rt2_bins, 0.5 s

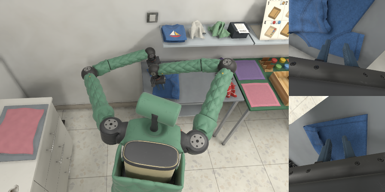R 620 -18 804, 0 -34 -94, 0 94 -34, 27. L 842 44 798, 14 -31 -94, -28 90 -34, 33. Base. Camera -488 7 2120, 61 6 -79, 14 -99 3

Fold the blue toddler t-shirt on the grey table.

0 126 157 104 174 128 128 199 133 159 108 168 149 157 200 128 128 128
